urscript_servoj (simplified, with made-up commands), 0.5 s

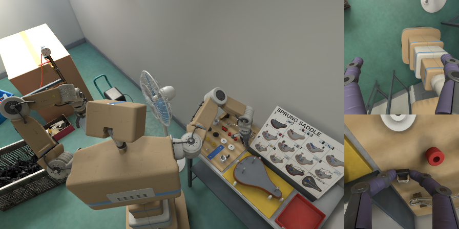R joints 100 31 118 91 50 2 143, 214 -664 28, 1 -16 -99, 100 8 0, 21, tips 0 -17 147, 0 21 147. L joints 143 31 -119 118 -70 39 -98, 331 238 287, 0 0 -100, 0 -100 0, 126, tips 0 75 146, 0 -74 147. Torso joints 520. Base. Camera -432 -192 1203, 63 -3 -77, -13 -99 -7
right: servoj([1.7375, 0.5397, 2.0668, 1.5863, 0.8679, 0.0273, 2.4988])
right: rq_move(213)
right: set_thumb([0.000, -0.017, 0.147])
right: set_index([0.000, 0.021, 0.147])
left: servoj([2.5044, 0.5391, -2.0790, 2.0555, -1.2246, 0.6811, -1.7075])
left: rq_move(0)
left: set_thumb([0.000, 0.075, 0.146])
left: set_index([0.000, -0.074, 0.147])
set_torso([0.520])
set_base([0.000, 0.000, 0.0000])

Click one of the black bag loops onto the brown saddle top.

right: servoj([1.7564, 0.5347, 2.0464, 1.5992, 0.8776, 0.0362, 2.4901])
right: rq_move(249)
right: set_thumb([0.000, 0.005, 0.136])
right: set_index([0.000, -0.013, 0.130])
set_base([0.000, 0.000, 0.0004])
